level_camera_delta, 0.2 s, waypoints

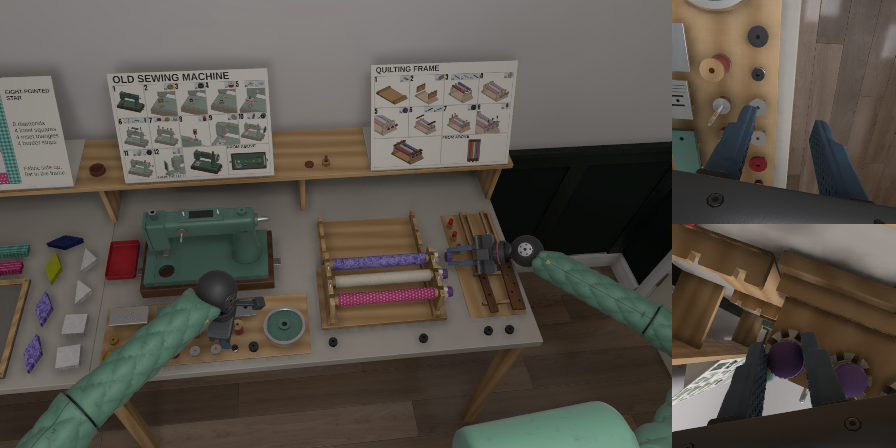R 390 1299 914, -89 42 18, 9 56 -82, 28. L -216 1225 614, 0 100 0, -6 0 -100, 44. Base. Camera 1391, 3 78 62, 100 -4 0

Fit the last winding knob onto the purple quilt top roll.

R496502500500500500472 L500500500500502500500 B500500500
